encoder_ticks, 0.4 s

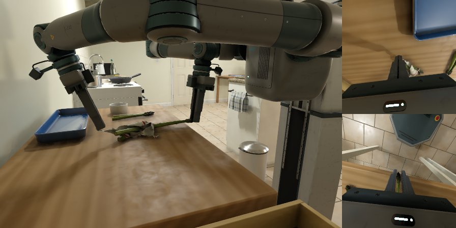R joints 92 14 -97 139 -101 88 -71, 367 -14 23, 14 3 -99, -29 96 -1, 17. L joints 94 18 -99 56 113 -99 -130, 691 144 61, -34 -7 -94, 20 -98 0, 2. Torso joints 667. Base. Camera 539 742 235, -10 -96 -24, -99 11 -2
3100,2209,948,3634,902,3047,1242,17,3120,2250,921,2683,3331,921,566,2,667,0,0,2048

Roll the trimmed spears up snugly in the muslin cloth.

3101,2207,950,3639,904,3048,1248,15,3117,2245,921,2666,3328,917,555,2,667,0,0,2048
